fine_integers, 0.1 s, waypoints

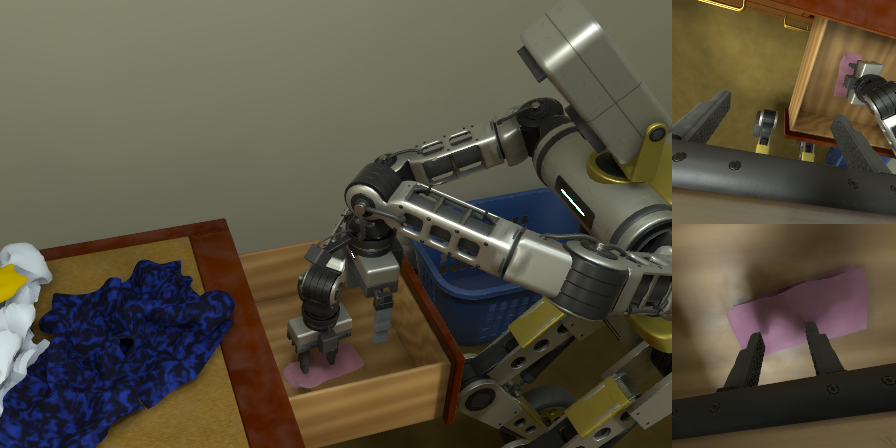R 519 -110 584, 1 -5 -100, -99 -15 0, 45. L 518 115 940, 0 0 -100, 0 -100 0, 110. Camera 853 943 1802, -25 -74 -62, -95 31 3
51895,-10963,58436,23524,-20301,638,4498,51829,11547,93989,-31413,-11,-6,11000

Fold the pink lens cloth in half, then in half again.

55074,-11036,58738,24041,-20207,113,4198,51827,11521,94023,-31409,-9,-4,11000
